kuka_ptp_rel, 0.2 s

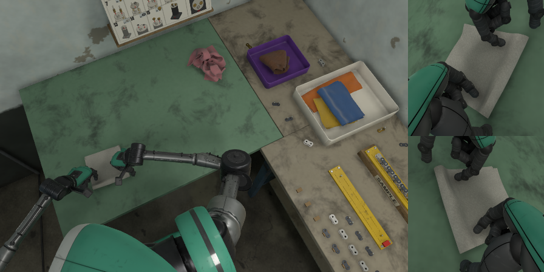R joints 50 42 -70 105 52 -58 22, 441 -62 841, -16 -2 -99, 77 62 -14, 27, tips 14 18 124, 15 76 126, 7 44 74, -10 40 66, -22 39 59. L joints 47 42 -65 104 52 -60 19, 448 75 842, -17 2 -99, -77 62 15, 28, tips 15 -17 124, 15 -76 126, 7 -44 74, -10 -40 67, -21 -39 60. Torso joints 312. Base. Camera -18 -180 2042, 35 -17 -92, -44 -90 0

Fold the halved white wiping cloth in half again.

R: PTP_REL {A1 -0.04, A2 -0.03, A3 -0.01, A4 -0.16, A5 0.04, A6 0.10, A7 -0.12}
R: GRIP(27.4)
L: PTP_REL {A1 -0.12, A2 0.07, A3 -0.02, A4 0.00, A5 -0.05, A6 0.12, A7 -0.03}
L: GRIP(28.3)
